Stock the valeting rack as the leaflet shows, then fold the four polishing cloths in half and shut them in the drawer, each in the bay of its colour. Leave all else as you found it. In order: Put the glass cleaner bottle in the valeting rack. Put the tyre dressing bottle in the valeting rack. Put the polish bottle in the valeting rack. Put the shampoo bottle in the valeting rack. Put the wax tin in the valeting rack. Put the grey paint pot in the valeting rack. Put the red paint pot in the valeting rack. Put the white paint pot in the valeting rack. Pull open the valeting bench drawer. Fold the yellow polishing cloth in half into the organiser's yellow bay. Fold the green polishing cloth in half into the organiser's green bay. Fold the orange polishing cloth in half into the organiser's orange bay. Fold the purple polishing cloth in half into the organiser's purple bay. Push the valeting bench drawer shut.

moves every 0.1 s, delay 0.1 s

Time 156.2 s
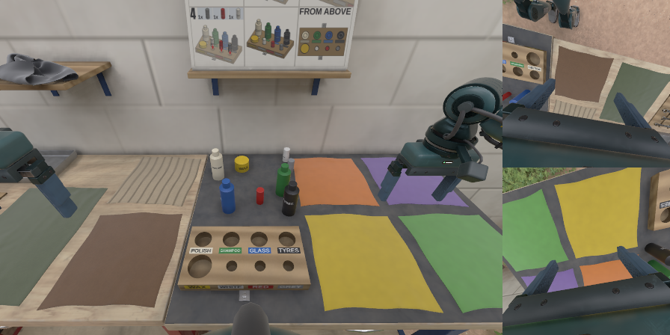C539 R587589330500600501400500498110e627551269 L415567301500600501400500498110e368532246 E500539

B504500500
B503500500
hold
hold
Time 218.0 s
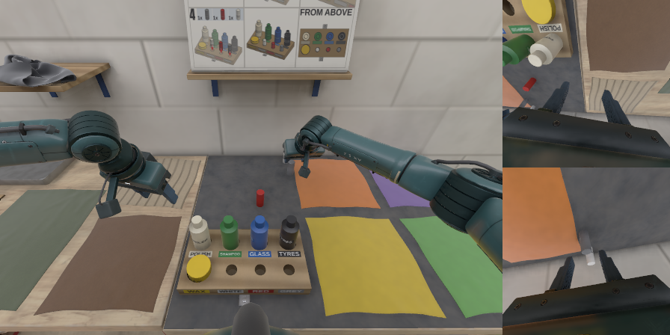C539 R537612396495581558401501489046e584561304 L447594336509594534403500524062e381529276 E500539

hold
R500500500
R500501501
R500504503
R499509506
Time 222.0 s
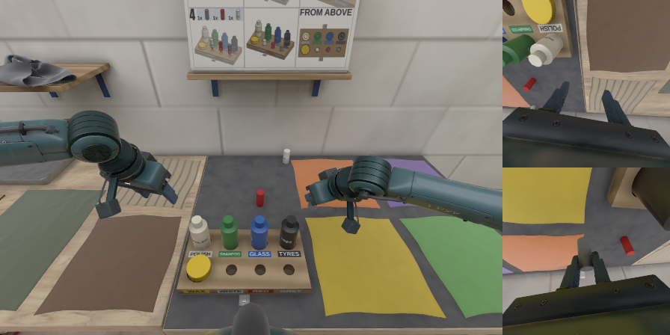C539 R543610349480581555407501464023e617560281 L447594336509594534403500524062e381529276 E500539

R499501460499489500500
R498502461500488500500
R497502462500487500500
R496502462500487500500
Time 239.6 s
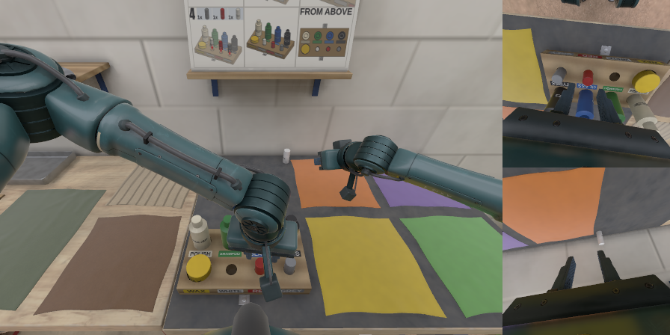C539 R554597375489564576401501485042e616560282 L506605306503598521401500512041e436522306 E500539

L482471505499499501500e477482491
L472478509498499501500e468487489
L465484512498499500500e461494487
L463487513497499500500
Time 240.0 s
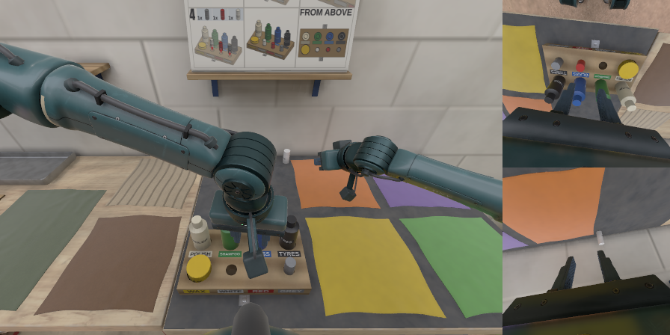C539 R554597375489564576401501485042e615560282 L498592308502598520401500512041e426514302 E500539

L463487514
L463486512498499501500
L463486510497499501500
L463487509497499501500
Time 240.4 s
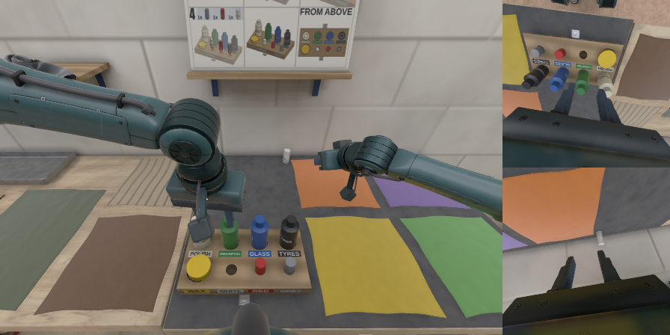C539 R554597375489564576401501484042e616560282 L480585314502599516401500510041e405515293 E500539

L462488510498498501500e470501479
L462488513498498501500e473501479
L462487515498499500500e474502478
L462486515498499500500
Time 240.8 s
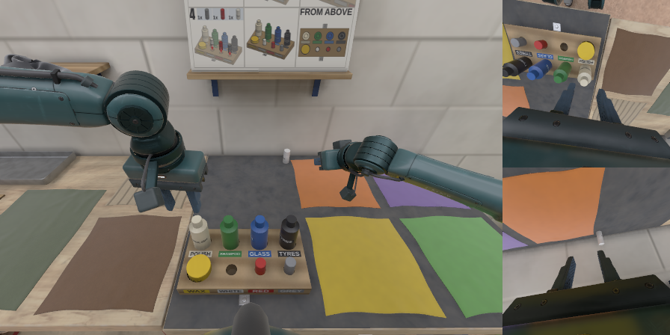C539 R554597375489564576401501484042e616560282 L466580318501599514400500508041e395515286 E500539

L464486513498499501500
L471489510498499501500
L480493507
L490497504
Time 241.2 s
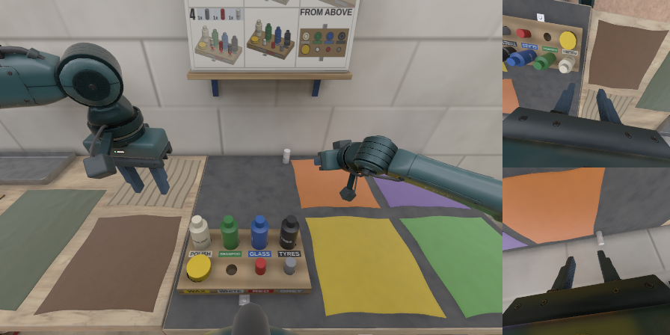C539 R554597375489564576401501485042e616560282 L451575323501599510400501507041e387517278 E500539

hold
hold
hold
hold
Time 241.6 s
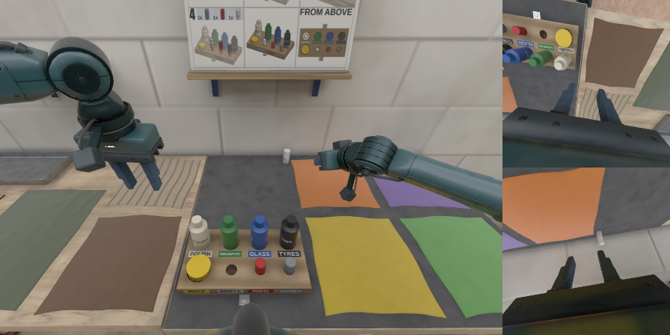C539 R554597375489564576401501485042e615560282 L448574324501599510400500507041e386518277 E500539

L500501500
R500505500e500504500 L500505500e501504500
R500512500e500512500 L500512500499500500500e501511500
R500520500e500519500 L500520500e500519500
R500525500e500523499 L500525500e500523501
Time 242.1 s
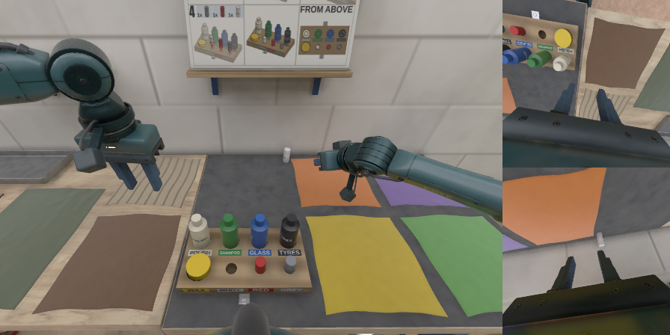C539 R554597375489564576401501485042e616560283 L448574324501600510400500507041e386518277 E500539

R500526500e500523499 L500526500e499523500
R500523500e500521500 L500523500e500522500
R500522500e500521500 L500521500e500522500
R500520500e500521500 L500520500e500521500
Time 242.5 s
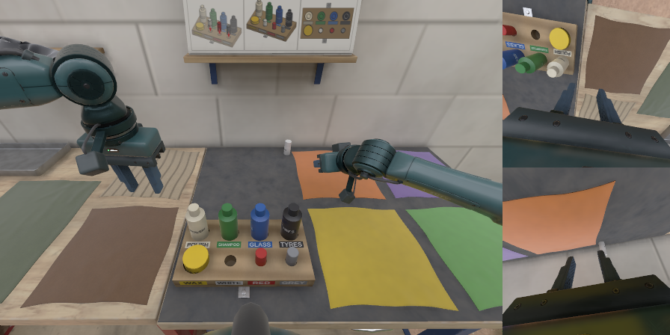C539 R554599375489564576401502485042e615562282 L448576324501600509400500507041e386519277 E500539

R500516500e500520500 L500517500e500519499
R500509500e501513500 L500509500e500513499
hold
hold
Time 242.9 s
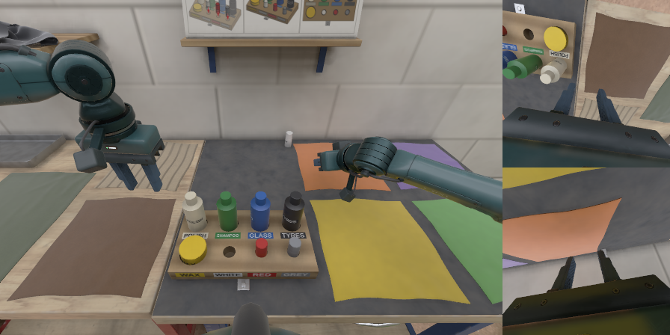C539 R554597375489564576401501484042e616560282 L448574324501600509400500507041e386518277 E500539

hold
hold
R495501510
R490500520
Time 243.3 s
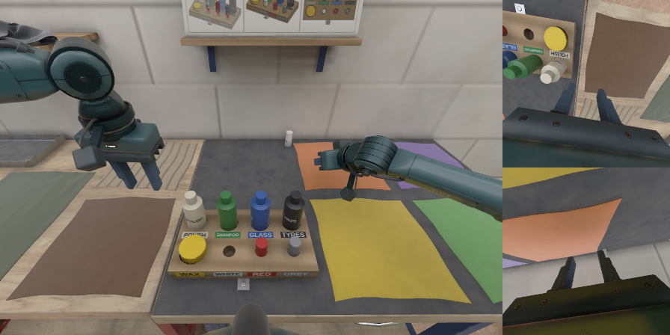C539 R554597375489564576401501485042e616560282 L448574324501600509400500507041e386518277 E500539

R487500528
R486500532
R484498535
R484496536
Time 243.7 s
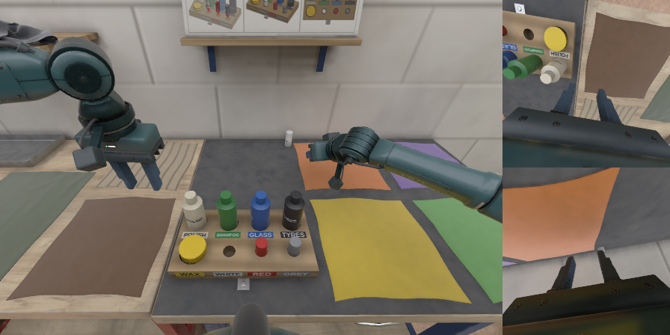C539 R548597388489564576401501485042e604561293 L448574324501600509400500507041e386518277 E500539

R483497536
R483499535
R482500535
R482499533
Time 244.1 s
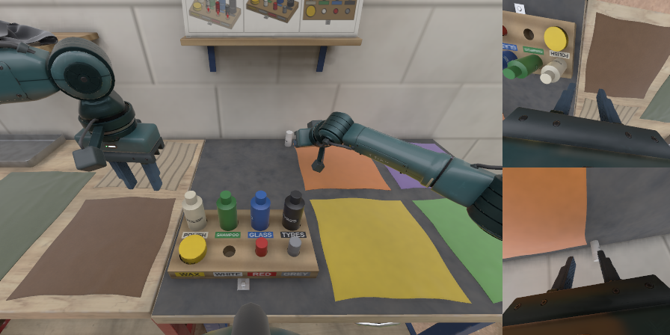C539 R542596401489564576401501485042e594560300 L448574324501600509400500507041e386518277 E500539

R486498527
R491498519
R496498510
hold
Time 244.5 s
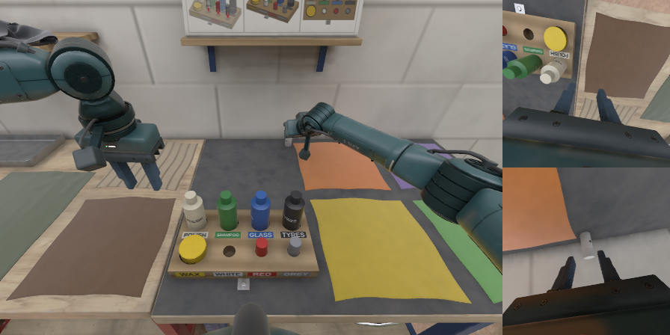C539 R535596413489564576401501485042e578558306 L448574324501600509400500507041e386518277 E500539

hold
hold
R498506507
R496512515
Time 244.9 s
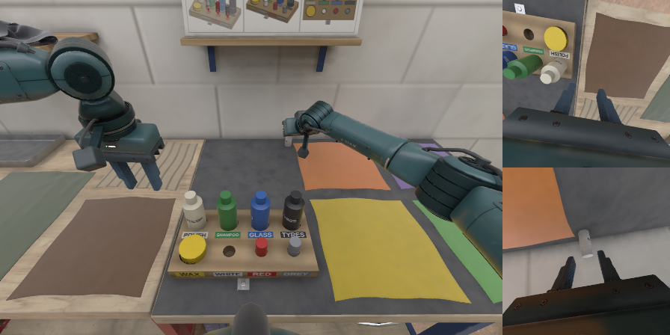C539 R535596414489564576401501485042e578558306 L448574324501600509400500507041e386518277 E500539

R495515519
R497514518
R499508511
hold
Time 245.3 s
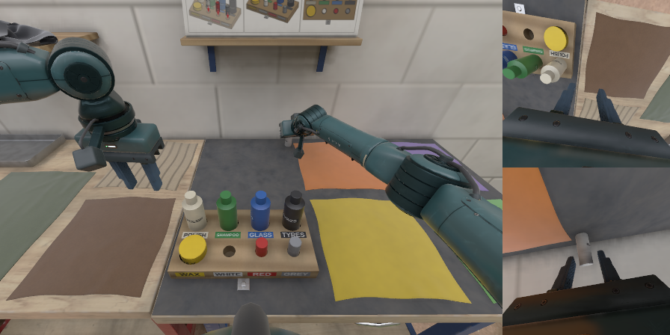C539 R534601421489564576401501484042e565558309 L448574324501600509400500507041e386518277 E500539

R500500500
hold
hold
R501500500500500500460
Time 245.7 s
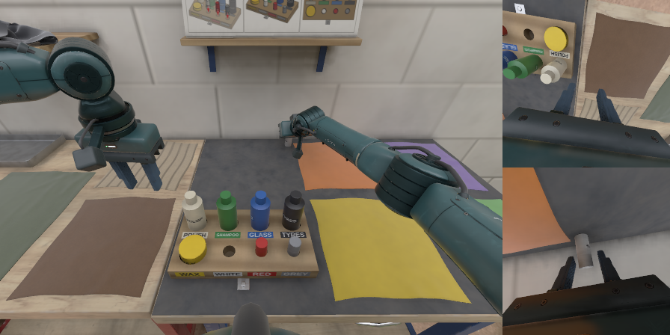C539 R533602422489564576401501484042e563558309 L448574324501600509400500507041e386518277 E500539

R501500500500500500460
R500500500500500500462
hold
hold
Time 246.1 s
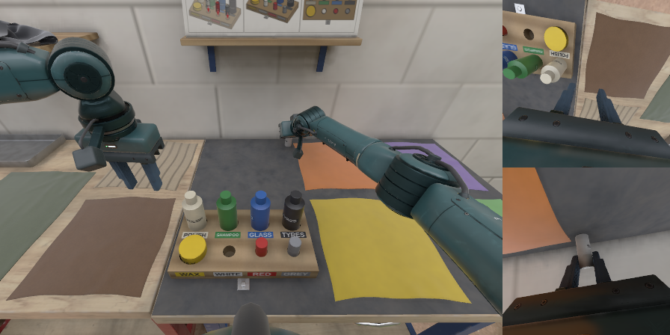C539 R534602422489564576401502484023e563558309 L448574324501600509400500507041e386518277 E500539

hold
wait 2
R501490495
R502480489
R502472482500499500500
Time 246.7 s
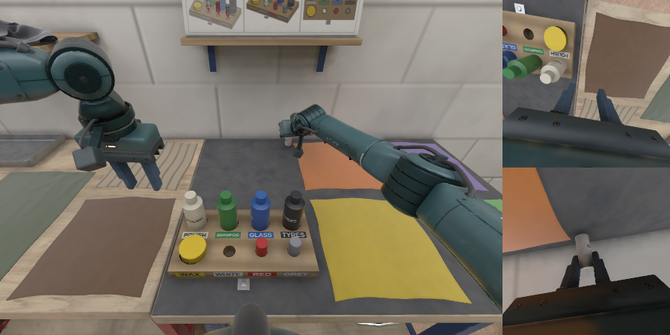C539 R534599420489563577401502485023e566558309 L448574324501600509400500507041e386518277 E500539

R499470476
R494470473500496500500
R488472471500493500500
R485473470499492500500
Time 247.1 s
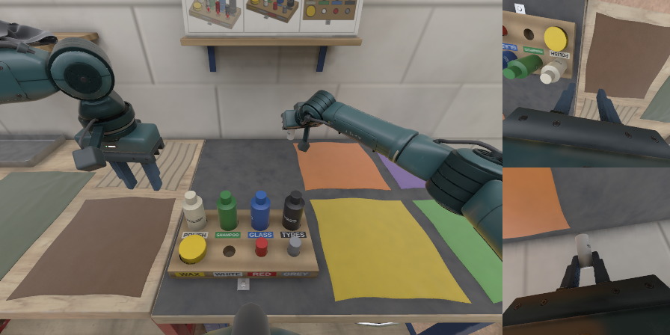C539 R532587410486563576402502481023e581554306 L448574324501600509400500507041e386518277 E500539

R485474471499493500500
R485474471500493500500
R484475471500492500500
R483476470499492501500e510495496
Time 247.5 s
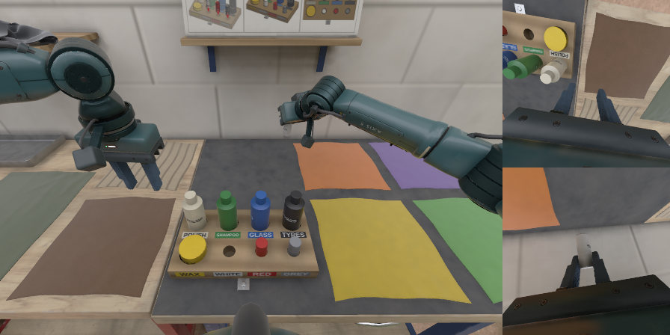C539 R526576397478563574405502470023e590550304 L448574324501600509400500507041e386518277 E500539

R483477469499492501500
R485478469500492500500
R485478469500493500500
R483483468500495500500
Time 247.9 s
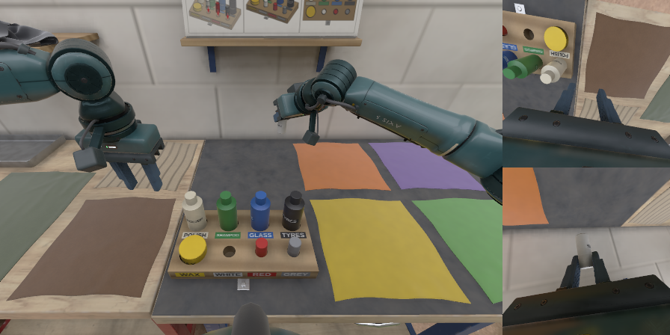C539 R520566384470563571409501460023e595548301 L448574324501600509400500507041e386518277 E500539

R480489467500497500500
R480496467
R479501467
R477501467
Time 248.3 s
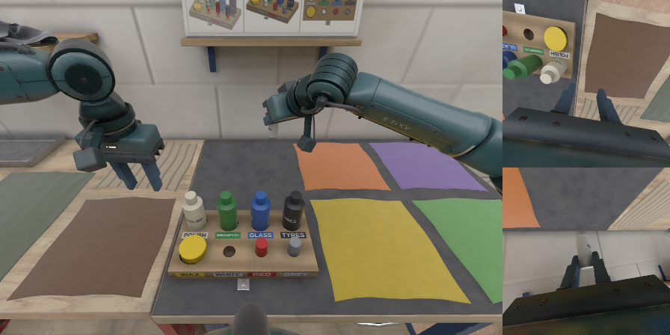C539 R512562369467563570410501456023e596546301 L448574324501600509400500507041e386518277 E500539

R477500467
R477500467
R479500466
R478500465
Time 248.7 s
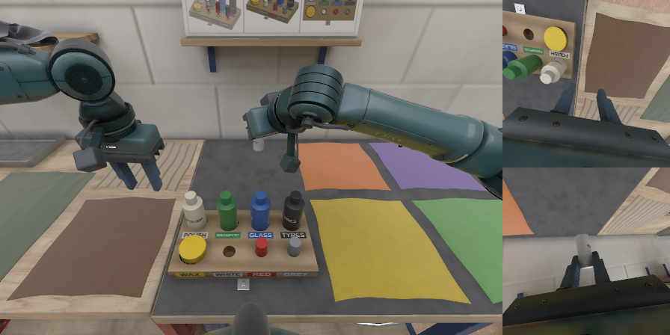C539 R502562355467563570410501456023e593545303 L448574324501600509400500507041e386518277 E500539

R478499466
R481499474
R487500483
R493500491
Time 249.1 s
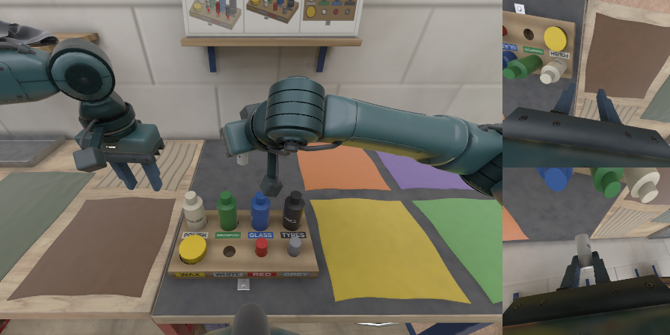C539 R493562341467563570410501456023e585544306 L448574324501600509400500507041e386518277 E500539

R498500497
hold
hold
B496500500
B484500500
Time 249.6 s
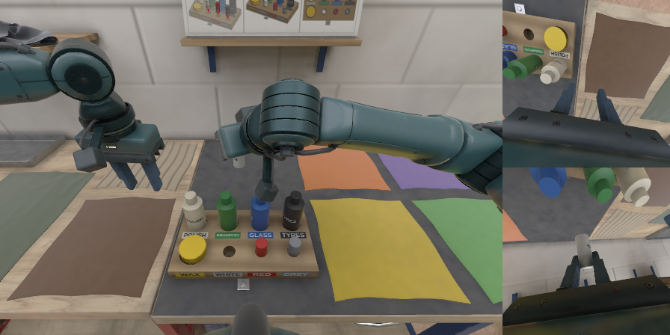C539 R493562341467563570410501456023e584544306 L448574324501600509400500507041e386518277 E500539

B468500500
B454500500
B448500500
B449500500
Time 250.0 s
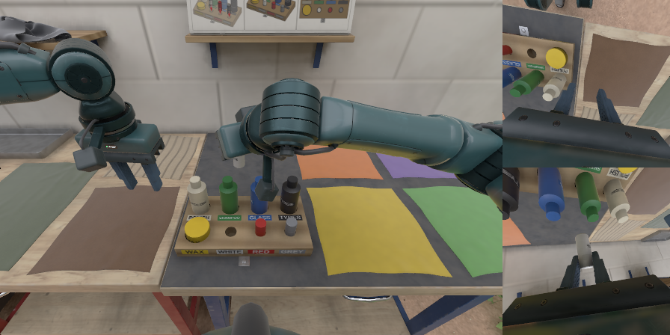C539 R493562341467563570410501456023e584544306 L448574324501600509400500507041e386518277 E500539

B459500500
B474500500
hold
hold
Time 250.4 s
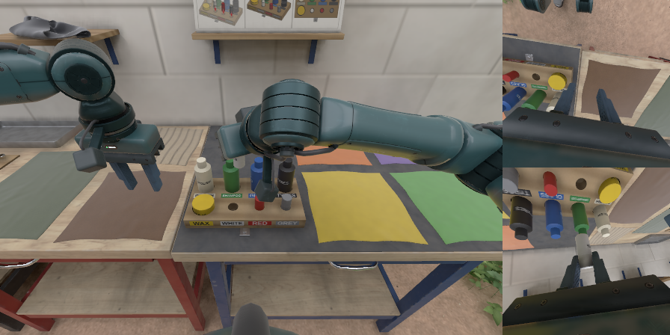C539 R493562341467563570410501456023e584544308 L448574324501600510400500507041e386518278 E500539

hold
hold
hold
hold
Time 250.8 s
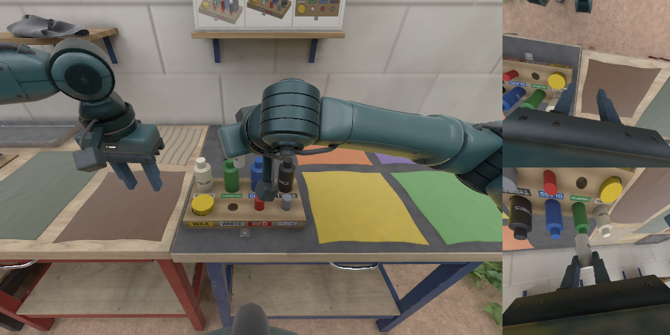C539 R493562341467563570410501456023e584544306 L448574324501600509400500507041e386518277 E500539

hold
R498507499
R495514498
R493522499
R493526499
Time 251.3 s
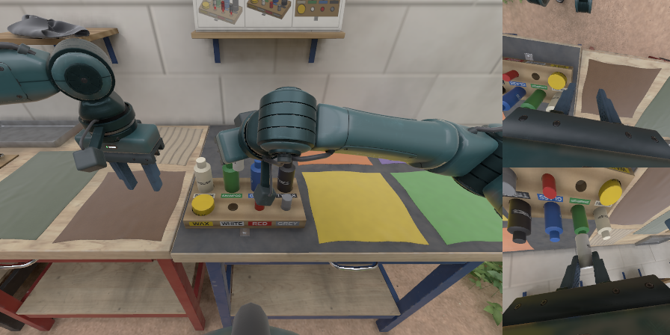C539 R492565340467563570410501456023e583545307 L448574324501600509400500507041e386518277 E500539

R493528499
R493527498
R494527498
R496528499
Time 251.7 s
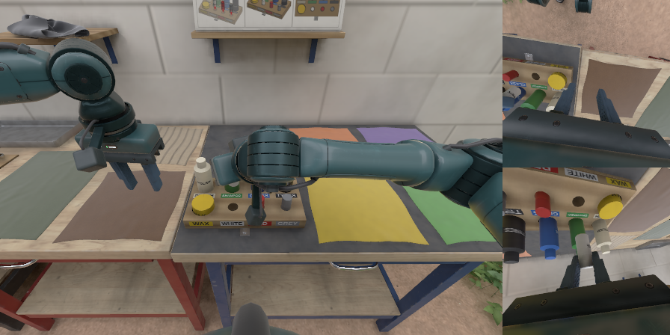C539 R488578340467563570410501456023e581553307 L448574324501600509400500507041e386518277 E500539

R499528500
R501527500
R501522500
R500515501
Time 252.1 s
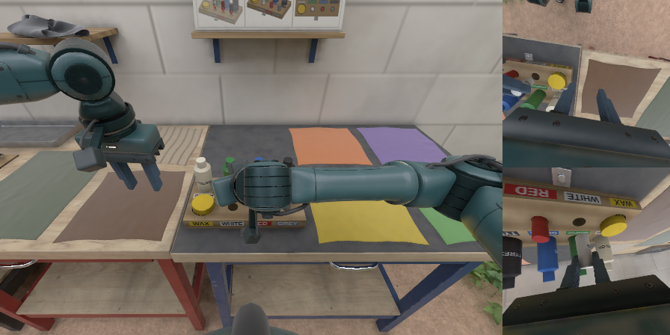C539 R488589340467563570410501456023e581558306 L448574324501600509400500507041e386518277 E500539

R499507501
hold
hold
hold
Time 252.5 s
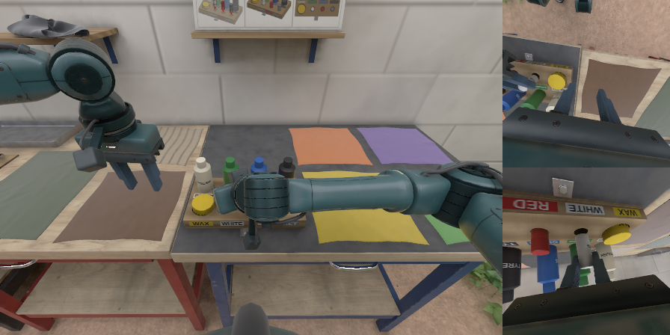C539 R488593340467563570410501456023e581560305 L448574324501600509400500507041e386518277 E500539

R500501500
R499502501
R499504502
R500506501
R501508501
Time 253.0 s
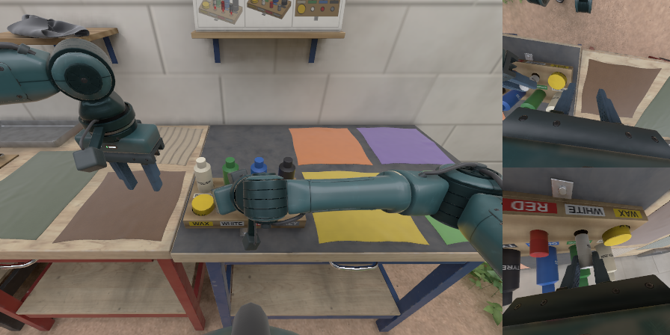C539 R487594340467563570410501456023e581560305 L448574324501600509400500507041e386518277 E500539

R502509500
R502510500
hold
hold
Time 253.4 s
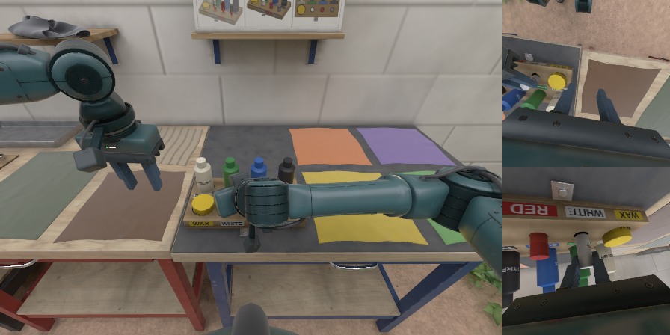C539 R487594341466561571410501456023e581561305 L448574324501600510400500507041e386518278 E500539

R502504501
R502498501
R502497499
R501497496
hold
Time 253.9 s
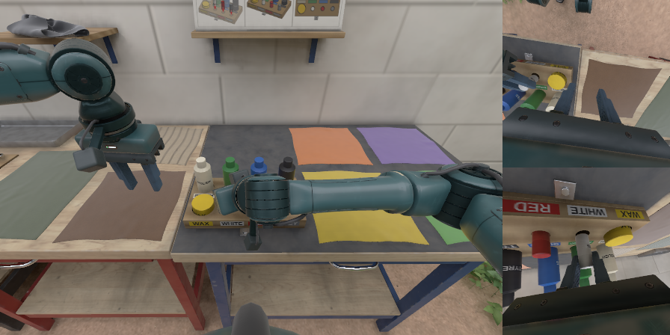C539 R488594340467563570410501456023e581560305 L448574324501600509400500507041e386518277 E500539

hold
hold
hold
R499500500498500499500
R498501500497500499500
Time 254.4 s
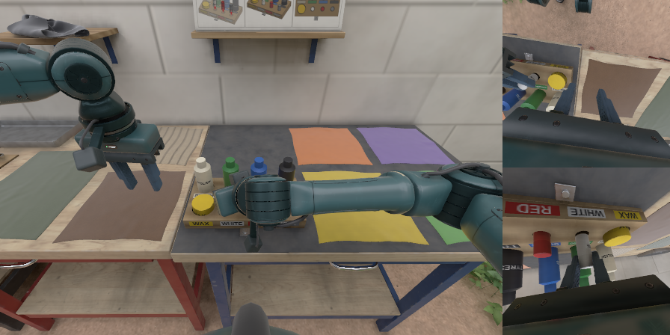C539 R488593339467563570410501456023e581560305 L448574324501600509400500507041e386518277 E500539

R498503499498500499500
R500504499
R500506500
R500506501
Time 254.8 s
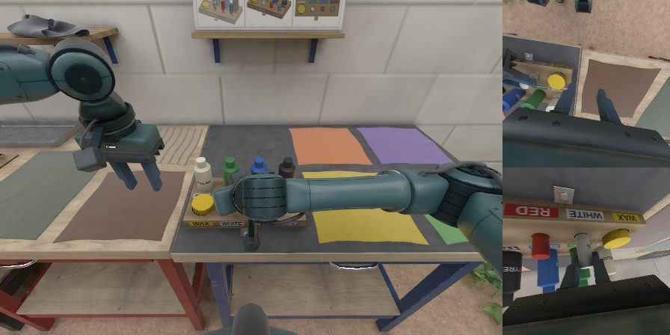C539 R488595339468566568410501456023e580560305 L448574324501600509400500507041e386518277 E500539

R500505500
hold
hold
hold
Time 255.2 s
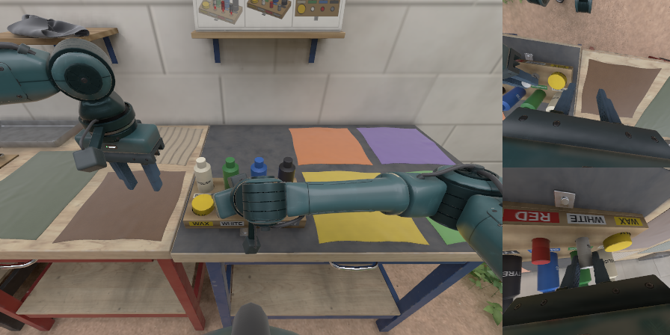C539 R488596339468566568410501456023e580561305 L448574324501600509400500507041e386518277 E500539

R500503500
R500506500
R500507500
R499507500
R499507500e500507498
